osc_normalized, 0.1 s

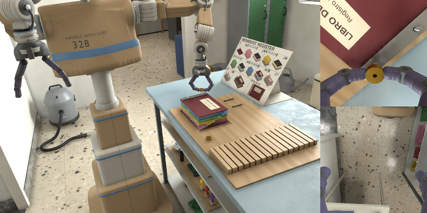R 470 -217 394, 0 0 -100, 0 100 0, 126, tips 0 -74 146, 0 74 147. L 185 478 97, 0 0 -100, -68 -73 0, 19, tips 0 19 130, 0 -16 130. Base. Camera 1310 -108 679, -85 26 -46, 34 93 -10

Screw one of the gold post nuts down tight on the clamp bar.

[0.000, 0.000, 0.000, 0.000, 0.000, 0.000, -1.00, 0.000, 0.000, 0.000, 0.000, 0.000, 0.000, 0.001, -0.003, -0.007, 0.000, 0.000, 0.000, 0.94, 0.000, 0.000, 0.000, 0.000, 0.000, 0.000, 0.000, 0.000, 0.000]
